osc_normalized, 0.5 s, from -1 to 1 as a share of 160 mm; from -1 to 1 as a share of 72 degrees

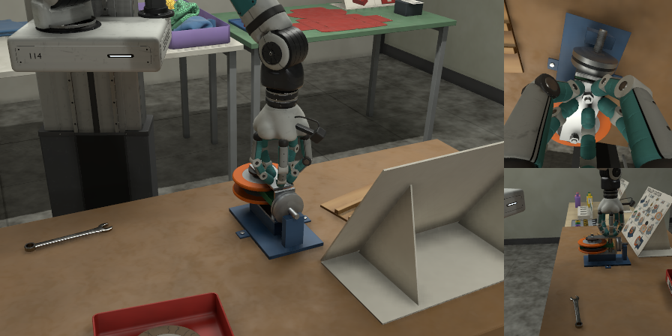R 404 467 131, 0 0 -100, -28 -96 0, 25, tips 0 -20 146, 19 -6 146, 12 16 147, -12 17 147, -19 -6 146. Camera 1439 381 664, -89 3 -45, 3 100 1

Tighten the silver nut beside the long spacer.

[0.001, 0.002, -0.017, -0.001, 0.001, 0.663, 0.69, 0.000, 0.000, 0.000, 0.000, 0.000, 0.000, 0.000, 0.000, 0.000, 0.000, 0.000, 0.000, 0.000, 0.000, 0.000]
